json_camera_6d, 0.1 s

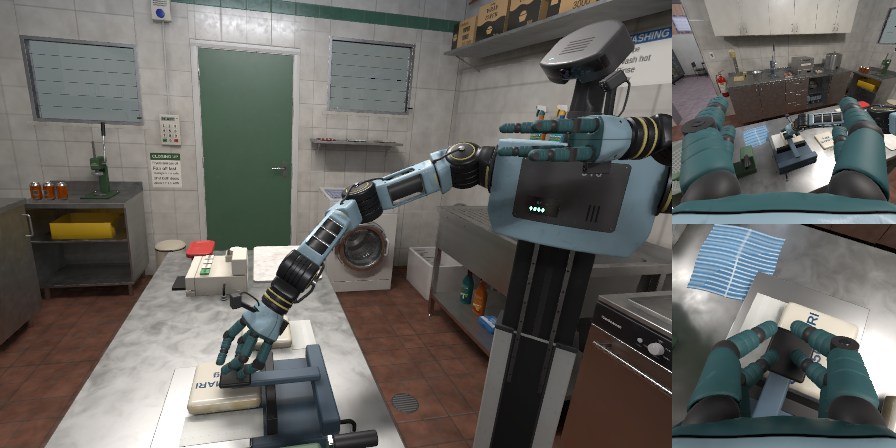R -201 275 712, -56 82 -13, -55 -25 80, 12, tips 19 -14 131, 19 14 131, -19 15 130, -19 -14 130. L 273 -123 540, -99 -1 12, 12 -23 97, 112, tips 19 66 131, 19 -66 131, -19 -66 131, -19 66 131. Camera 1475, 5 -96 -27
{"right": {"position": [-0.201, 0.275, 0.712], "rotation": [-0.615, -0.521, -0.592, -0.551, -0.254, 0.795], "gripper": 0.012, "thumb": [0.019, -0.014, 0.131], "index": [0.019, 0.014, 0.131], "middle": [-0.019, 0.015, 0.130], "ring": [-0.019, -0.014, 0.130]}, "left": {"position": [0.273, -0.123, 0.540], "rotation": [-0.017, -0.973, -0.230, 0.118, -0.230, 0.966], "gripper": 0.112, "thumb": [0.019, 0.066, 0.131], "index": [0.019, -0.066, 0.131], "middle": [-0.019, -0.066, 0.131], "ring": [-0.019, 0.066, 0.131]}}

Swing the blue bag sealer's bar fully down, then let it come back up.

{"right": {"position": [-0.201, 0.277, 0.713], "rotation": [-0.617, -0.517, -0.593, -0.550, -0.255, 0.795], "gripper": 0.013, "thumb": [0.019, -0.014, 0.131], "index": [0.019, 0.015, 0.131], "middle": [-0.019, 0.016, 0.131], "ring": [-0.019, -0.015, 0.131]}, "left": {"position": [0.271, -0.123, 0.540], "rotation": [-0.018, -0.973, -0.229, 0.118, -0.230, 0.966], "gripper": 0.112, "thumb": [0.019, 0.066, 0.131], "index": [0.019, -0.066, 0.131], "middle": [-0.019, -0.066, 0.131], "ring": [-0.019, 0.066, 0.131]}}
